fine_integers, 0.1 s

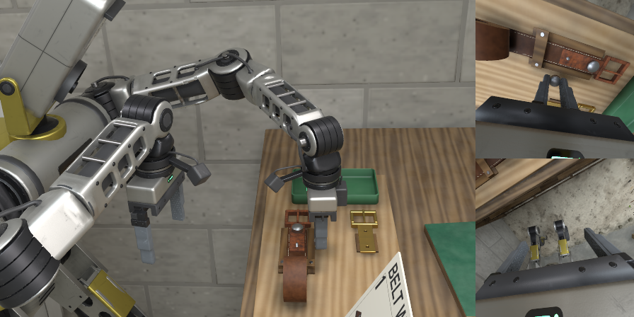R 330 -117 162, 0 0 -100, 0 -100 0, 110. L 549 71 56, 0 0 -100, -26 96 0, 20. Camera 740 -880 764, -30 82 -48, 95 31 -6
33018,-11721,16176,31415,-2,1,11000,54854,7113,5607,4176,-31124,10,2047

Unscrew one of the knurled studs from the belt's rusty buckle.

33022,-11706,16185,31416,-1,0,11000,55993,7087,5307,-2795,-31278,6,0
